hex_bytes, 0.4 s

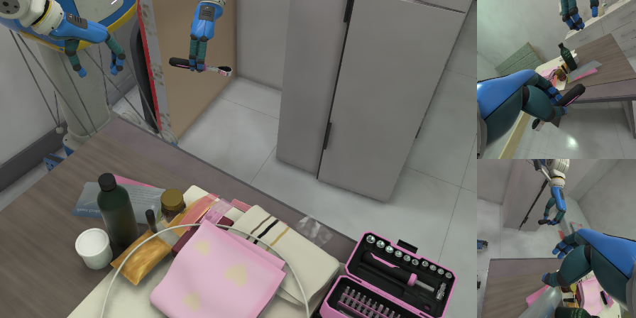R -291 590 770, 0 100 -1, 96 0 27, 47, tips 15 16 124, 22 78 125, 4 78 125. L -102 675 901, -18 96 -20, 0 20 98, 13, tips 16 -33 124, 21 -61 125, 4 -61 126. Base. Camera 837, 0 75 66, 100 0 0

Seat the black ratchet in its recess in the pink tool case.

80080080080080080082F800800800800800800800800800800800800800800800FFF8008008008008008008008008008A1882800
